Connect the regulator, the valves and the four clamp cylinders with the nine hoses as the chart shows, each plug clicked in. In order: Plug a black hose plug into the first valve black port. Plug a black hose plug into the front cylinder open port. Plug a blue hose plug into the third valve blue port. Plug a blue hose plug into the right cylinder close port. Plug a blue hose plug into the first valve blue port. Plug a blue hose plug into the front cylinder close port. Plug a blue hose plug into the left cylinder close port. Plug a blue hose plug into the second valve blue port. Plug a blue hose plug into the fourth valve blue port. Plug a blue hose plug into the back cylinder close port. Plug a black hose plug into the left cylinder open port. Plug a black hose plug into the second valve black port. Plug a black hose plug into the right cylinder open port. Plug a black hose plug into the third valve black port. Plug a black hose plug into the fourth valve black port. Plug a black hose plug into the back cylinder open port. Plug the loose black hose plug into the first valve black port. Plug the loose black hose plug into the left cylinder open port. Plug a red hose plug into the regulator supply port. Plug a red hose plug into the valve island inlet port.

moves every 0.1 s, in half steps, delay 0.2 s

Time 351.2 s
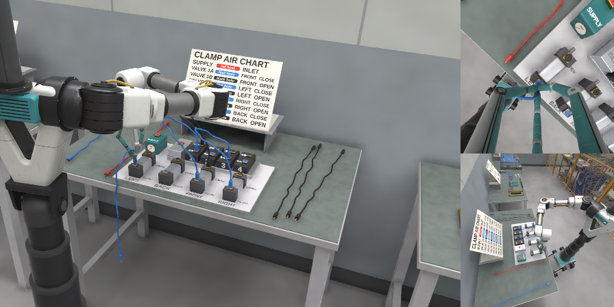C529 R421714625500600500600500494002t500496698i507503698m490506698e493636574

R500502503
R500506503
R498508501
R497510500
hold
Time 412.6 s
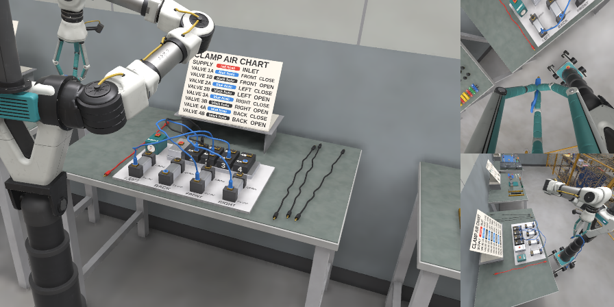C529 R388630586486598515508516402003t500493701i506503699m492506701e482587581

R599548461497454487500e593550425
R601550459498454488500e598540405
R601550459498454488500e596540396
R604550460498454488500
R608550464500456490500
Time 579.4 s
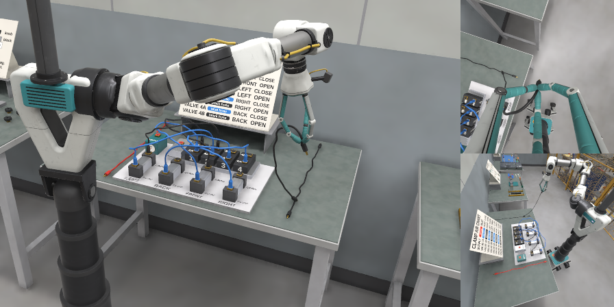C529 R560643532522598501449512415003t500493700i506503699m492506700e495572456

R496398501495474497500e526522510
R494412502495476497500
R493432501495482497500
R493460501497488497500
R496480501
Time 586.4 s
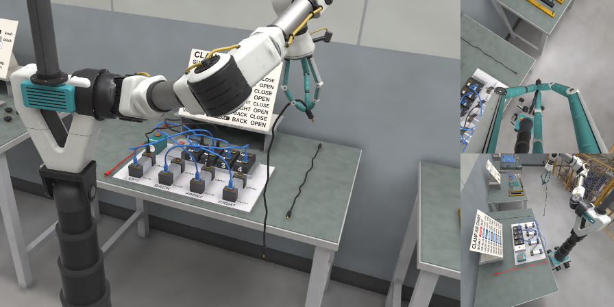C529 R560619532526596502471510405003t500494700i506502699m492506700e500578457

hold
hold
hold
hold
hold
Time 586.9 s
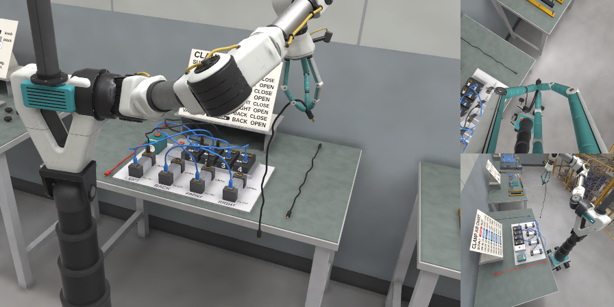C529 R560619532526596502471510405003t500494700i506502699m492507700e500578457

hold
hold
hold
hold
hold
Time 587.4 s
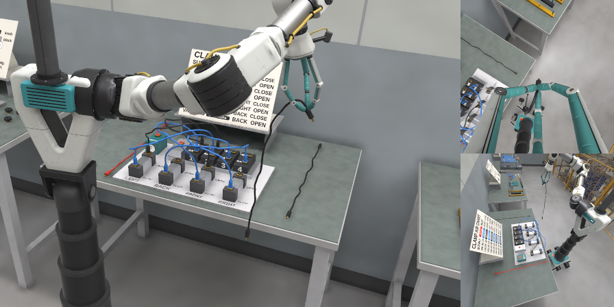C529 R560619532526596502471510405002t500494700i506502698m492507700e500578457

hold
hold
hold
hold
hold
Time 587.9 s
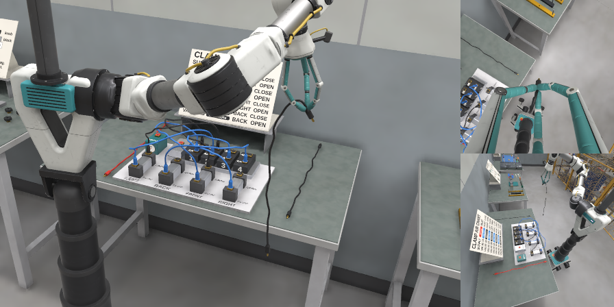C529 R560619532526596502471510405002t500494700i506502698m493507700e500578457

hold
hold
hold
hold
hold
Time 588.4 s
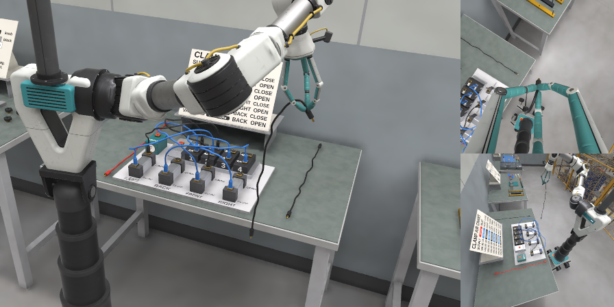C529 R560619532526596502471510405002t500494700i506501698m493507700e500578457

hold
hold
hold
hold
hold
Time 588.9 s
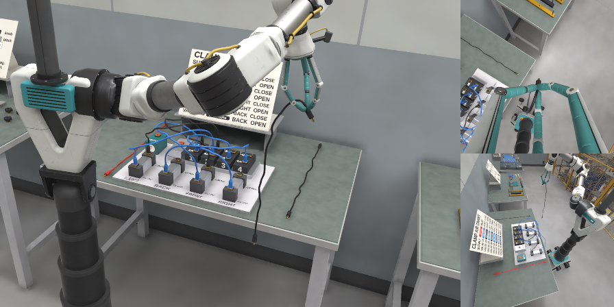C529 R560619532526596502471510405002t500494700i506501698m493507700e500578457

hold
hold
hold
hold
hold
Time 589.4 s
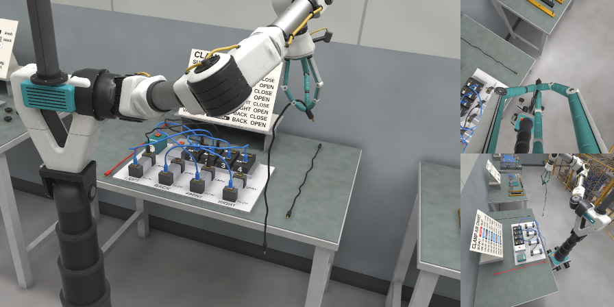C529 R560619532526596502471510405002t500494700i506501698m493507700e500578457

hold
hold
hold
hold
hold
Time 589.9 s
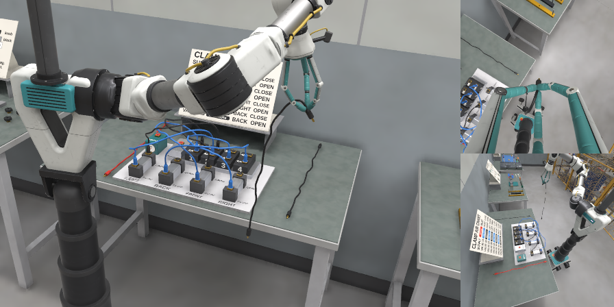C529 R560619532526596502471510405002t500494700i506501698m493507700e500578457

hold
hold
hold
hold
hold
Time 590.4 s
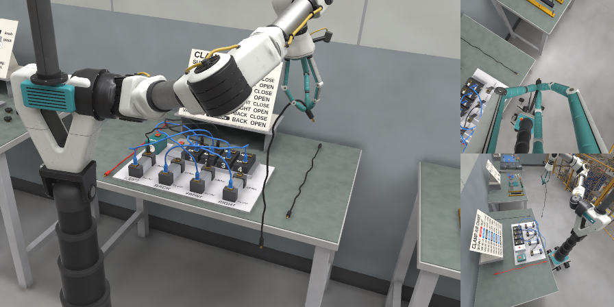C529 R560619532526596502471510405002t500494700i506501698m493507700e500578457

hold
hold
hold
hold
hold
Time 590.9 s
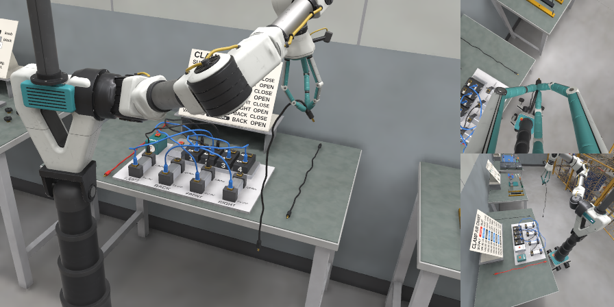C529 R560619532526596502471510405002t500493700i506501698m493507700e500578457

hold
hold
hold
hold
hold
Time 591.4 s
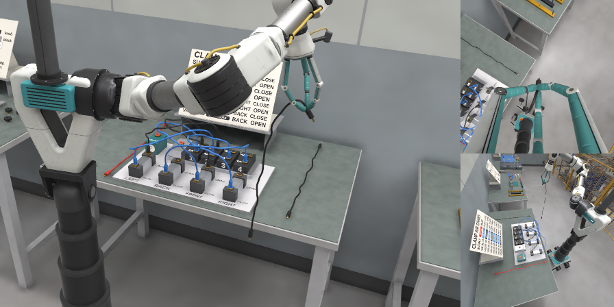C529 R560619532526596502471510405002t500493700i506501698m493507700e500578457

hold
hold
hold
hold
hold
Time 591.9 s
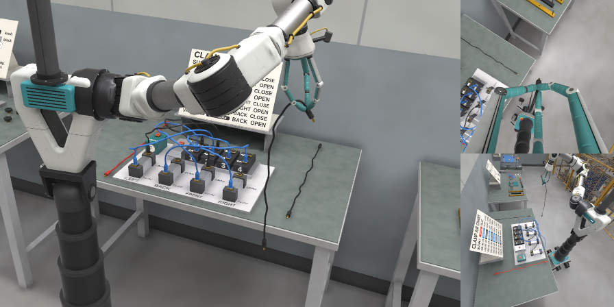C529 R560619532526596502471510405002t500493700i506500698m493507700e500578457

hold
hold
hold
hold
hold
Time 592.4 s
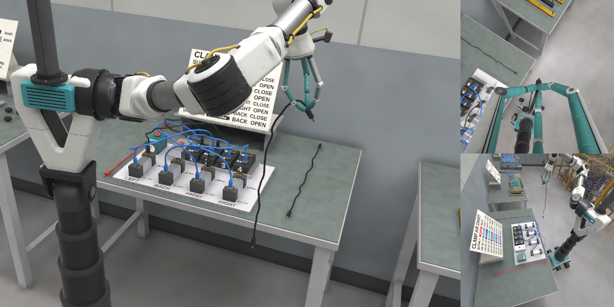C529 R560619532526596502471510405002t500493700i506500698m493507700e500578457

hold
hold
hold
hold
hold
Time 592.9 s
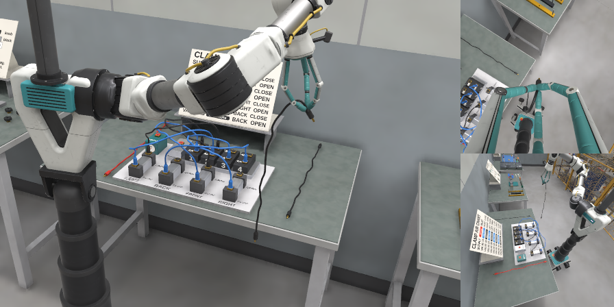C529 R560619532526596502471510405002t500493700i506500698m493507700e500578457

hold
hold
hold
hold
hold
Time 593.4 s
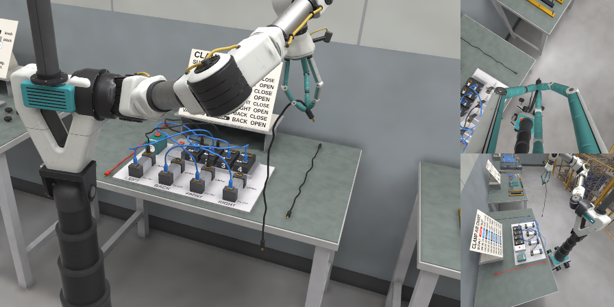C529 R560619532526596502471510405002t500493700i506500698m493507700e500578457

hold
hold
hold
R497506500498492501500
R497518500497484503500
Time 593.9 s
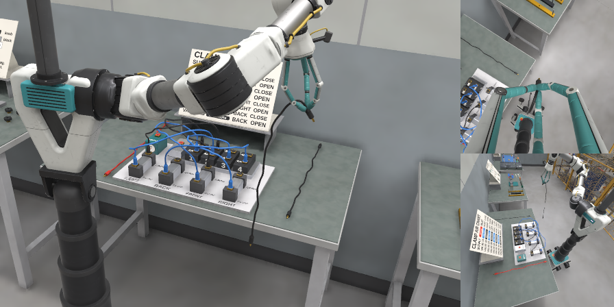C529 R560619532526596502471510405002t500493700i506500698m494507700e500578457

R497534500493472503500
R496544501491462505500
R493552501491456505500
R490554500491454505500
R490556498491454505500
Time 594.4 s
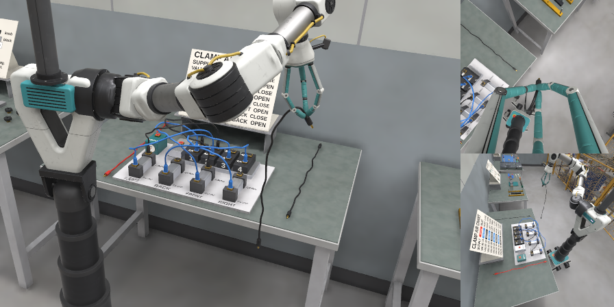C529 R559625532524597502487506401002t500493700i506500698m494507700e501581456

R490556498491454505500
R492554499489454506500
R492554499489454506500
R493554501489454506500
R493556501491452505500
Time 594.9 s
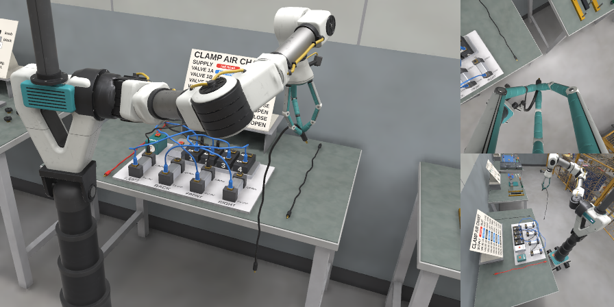C529 R558637531519598503520499402002t500493700i506500698m494507700e502588454

R490556500491452505500
R490556500491452505500
R487556503491454505500e512530498
R485556504491454505500e510532500
R485554507494454505500
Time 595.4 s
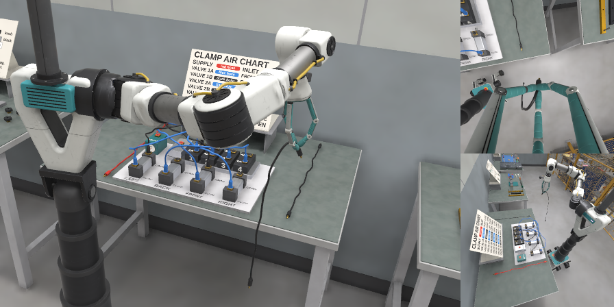C529 R556649531515599502551494414002t500493700i506500698m494507700e503593453

R484554505495452507500
R483552511495452507500
R482554512495452507500
R483556514497454505500
R483556514497454505500
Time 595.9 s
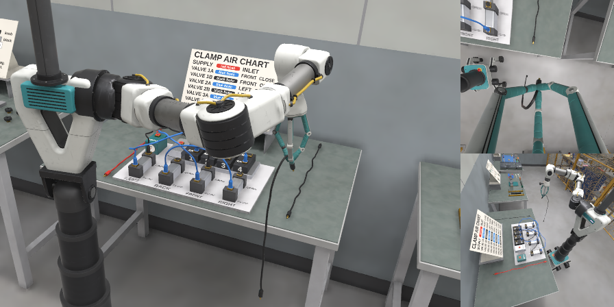C529 R553660532510599502577493437002t500493700i506500698m494507700e504599452

R483556511497454505500
R483554514496452508500
R484552513496452508500e518524509
R484552513496452508500e519524511
R484552515497454505500e520522512
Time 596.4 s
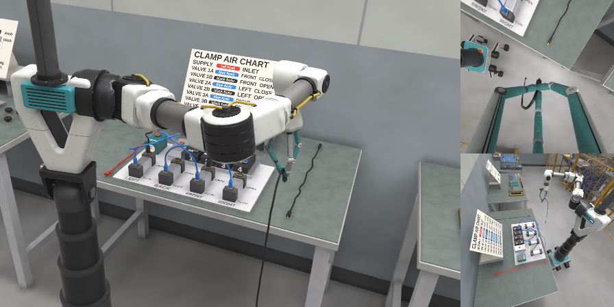C529 R550673534505600502594496466002t500493700i506500698m493507700e505602453

R484554521497456505500e524516520
R482550535495460504500e535514531
R482548548494464505500
R483544568495470504500
R484544582494474502500
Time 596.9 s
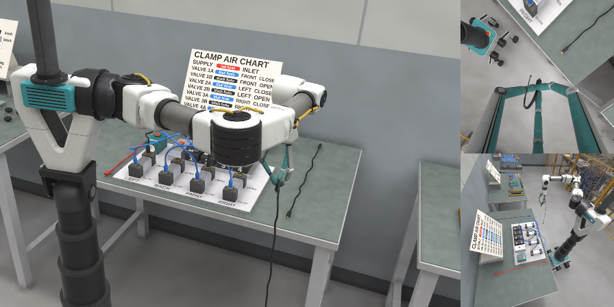C529 R547683537501600501600499494002t500493700i506500698m493507700e509606456

R485544592494478502500
R483542596493480503500e570518593
R484538598493482503500e566522598
R482534599494482502500e561524605
R485532599494484502500e556522604
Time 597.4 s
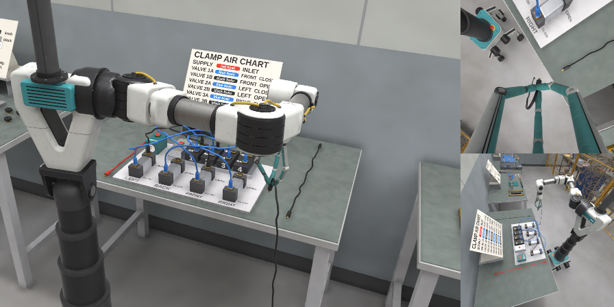C529 R544693555498600496599503514002t500493700i506500698m493507700e522607470

R486532597493486501500
R489528594491490502500
R492522592488494502500
R493514590488496502500
R493510590488498502500
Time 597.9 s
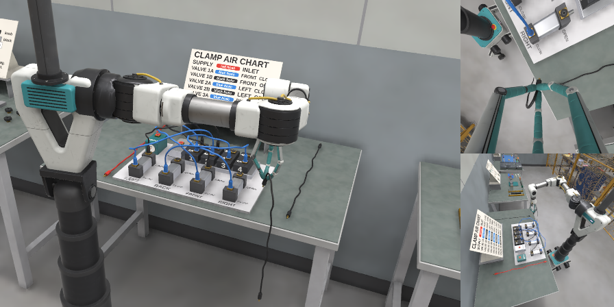C529 R542700575497599490597506524002t500493700i506500698m493507700e534612492

R494508587488498502500
R494508587490498500500
R492512586490498500500
R490514586490498500500
R483512578490500500500e498518602
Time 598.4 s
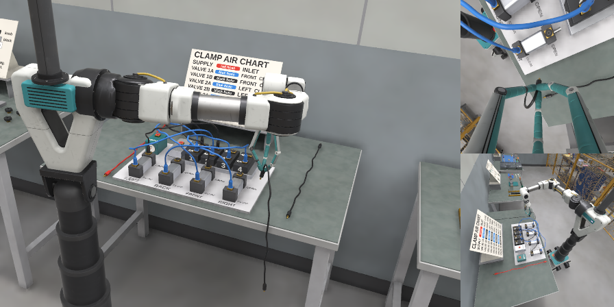C529 R541703593495598481596510525002t500493700i506500698m493507700e539617516

R476510569493500501500
R467504555
R457502542
R448500534
R443500531
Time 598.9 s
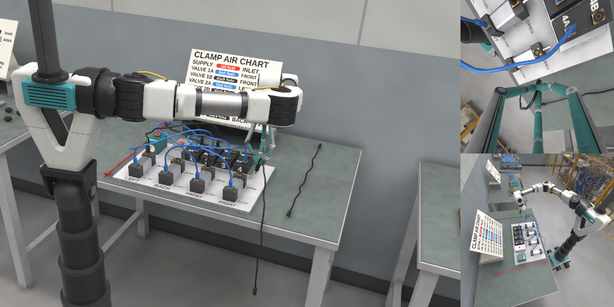C529 R538706606494597475596512525002t500493700i506500698m493507700e539621536

R440502531
R441502529
R450502525
R461500519498500501500
R476498512i492499498
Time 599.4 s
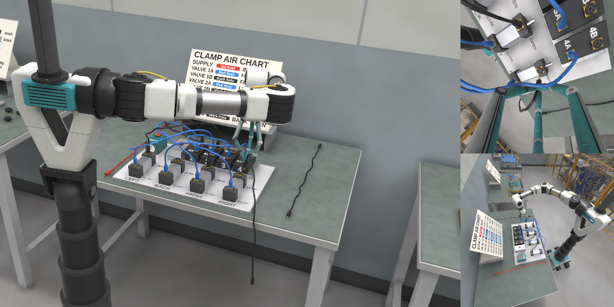C529 R527707613495597476596512525002t500493700i506500698m493507700e538623543

hold
hold
hold
hold
hold
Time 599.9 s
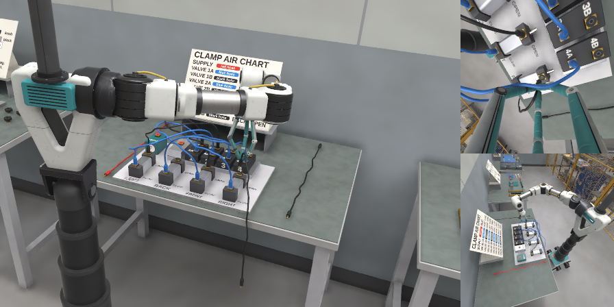C529 R522707616494597475596512525002t500493700i506500698m493507700e537624547

R497498497
R498496494
hold
hold
hold
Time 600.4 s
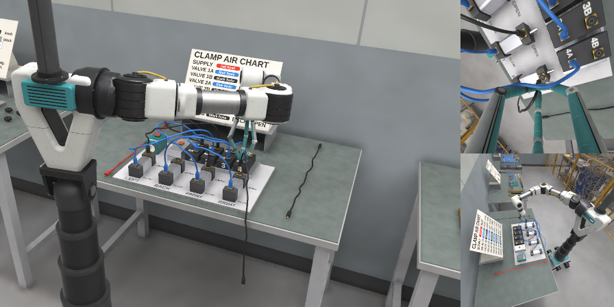C529 R522707616494597475596512525002t500493700i506500698m493507700e537624546

hold
hold
hold
hold
hold
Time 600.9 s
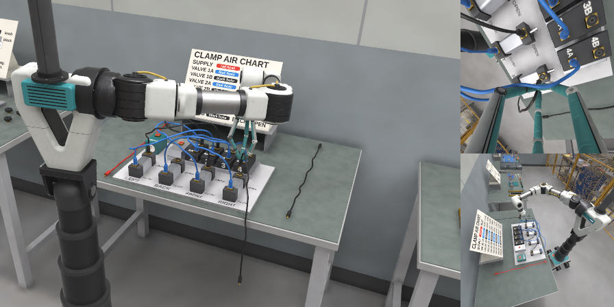C529 R523707616494597475596513525002t500494700i506500698m493507700e537624546

hold
hold
hold
hold
hold
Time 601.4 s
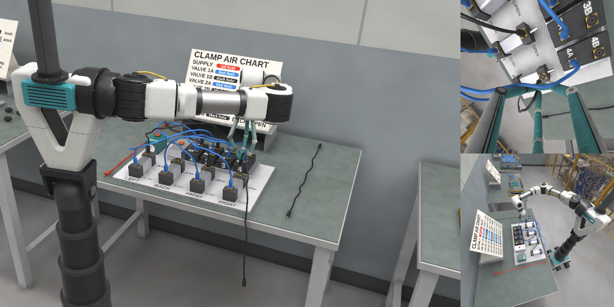C529 R523707616494597475596513525002t500494700i506500698m493507700e537624546

hold
hold
hold
hold
hold
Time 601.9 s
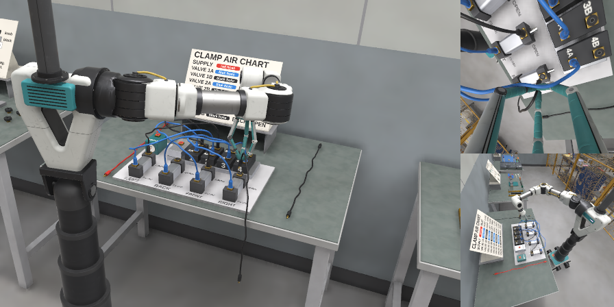C529 R522707616494597475596513525002t500494700i506500698m493507700e537624546

hold
hold
hold
hold
hold
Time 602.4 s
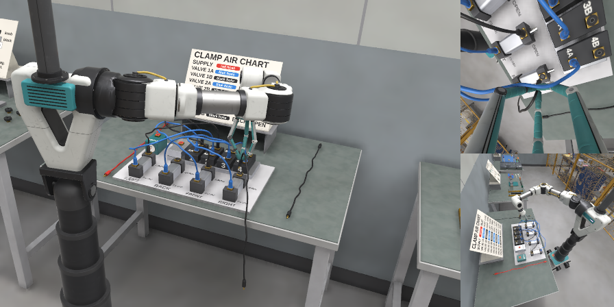C529 R522707616494597475596513525002t500494700i506500698m493507700e537624546

hold
hold
hold
hold
hold
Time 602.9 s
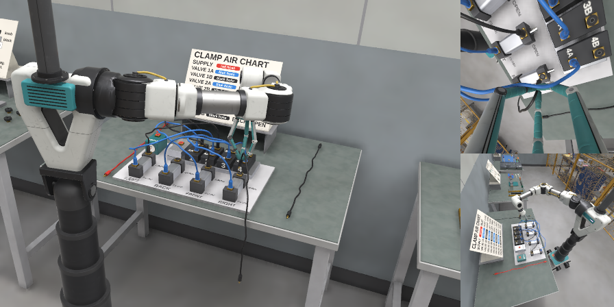C529 R522707616494597475596513525002t500494700i506500698m493507700e537624546

hold
hold
hold
hold
hold
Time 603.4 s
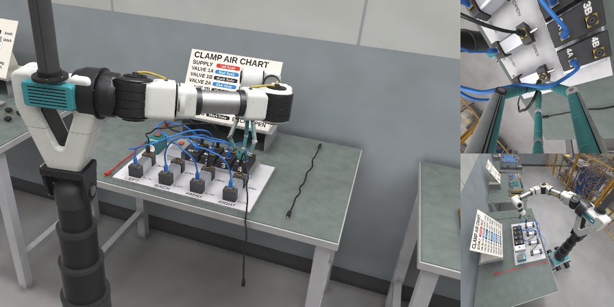C529 R523707616494597475596513525002t500494700i506500698m493507700e537624546

hold
hold
hold
hold
hold
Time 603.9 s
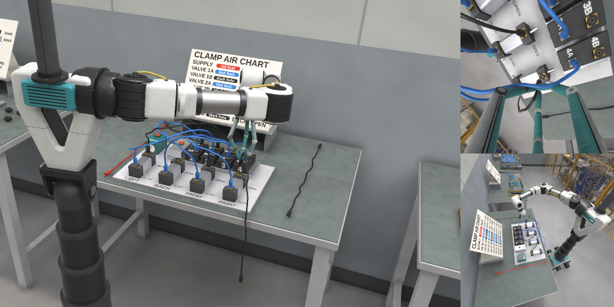C529 R523707616494597475596513525002t500494700i506500698m493507700e537624546

hold
hold
hold
hold
R496502501497500493500
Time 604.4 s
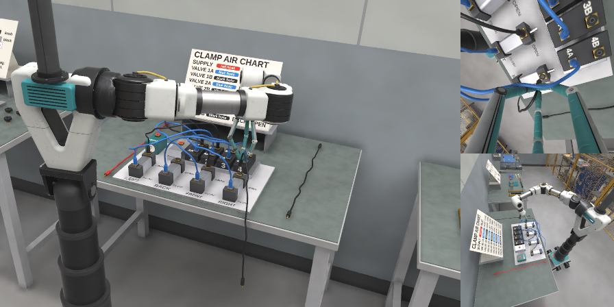C529 R522707616494597475596513525002t500494700i506500698m493507700e537624546

R494506502496500485500
R491510505495500481500
R491512505494500479500
R490512503495500484500
R493510503496500488500
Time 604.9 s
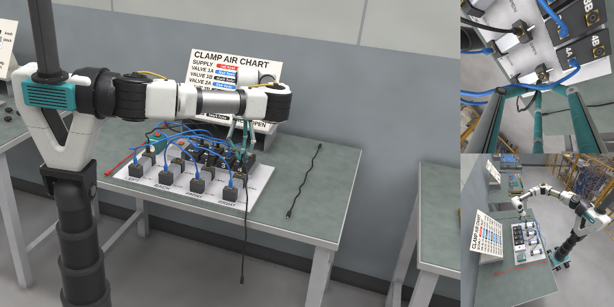C529 R522708616501596473597506525002t500494700i506500698m493507700e537624548

R494510502e497498513
R496510501
R497508500
hold
hold
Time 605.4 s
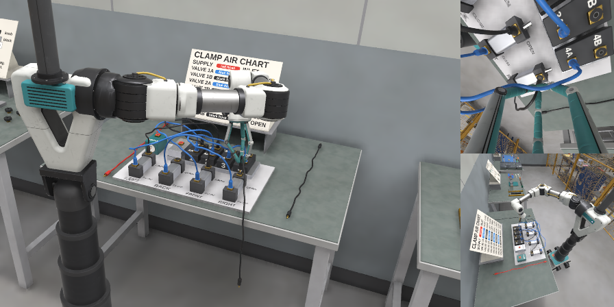C529 R522711617507595471597500524002t500494700i506500698m493507700e536625552

hold
hold
hold
hold
hold
